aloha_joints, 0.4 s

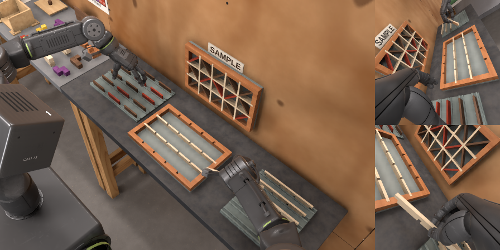R joints 108 48 -122 113 62 -40 55, 530 -139 77, 0 2 -100, 90 44 1, 1, tips 13 33 104, 19 48 104, 3 47 102, -9 33 55, -17 33 50. L joints 89 70 -85 89 115 -66 -45, 528 330 143, 0 0 -100, -50 86 0, 81, tips 13 11 103, 20 -89 104, 6 -90 105, -8 -33 56, -18 -33 50. Torso joints 704. Base. Camera 41 -435 995, 45 45 -78, 71 -70 0
[1.547, 1.220, -1.487, 1.559, 2.003, -1.147, -0.789, 1.00, 0.013, 0.011, 0.103, 0.020, -0.089, 0.104, 0.006, -0.090, 0.105, -0.008, -0.033, 0.056, -0.018, -0.033, 0.050, 1.881, 0.834, -2.127, 1.974, 1.086, -0.705, 0.962, 0.02, 0.013, 0.033, 0.104, 0.019, 0.048, 0.104, 0.003, 0.047, 0.102, -0.009, 0.033, 0.055, -0.017, 0.033, 0.050, 0.704, 0.000, 0.000, 0.000]

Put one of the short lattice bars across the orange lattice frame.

[1.544, 1.221, -1.487, 1.559, 2.004, -1.144, -0.791, 1.00, 0.013, 0.010, 0.103, 0.019, -0.089, 0.104, 0.006, -0.090, 0.105, -0.008, -0.033, 0.056, -0.018, -0.033, 0.050, 1.838, 0.609, -2.087, 1.835, 1.334, -0.543, 0.602, 0.00, 0.014, 0.045, 0.100, 0.018, 0.042, 0.102, 0.004, 0.043, 0.100, -0.009, 0.033, 0.055, -0.018, 0.033, 0.050, 0.705, 0.000, 0.000, 0.000]
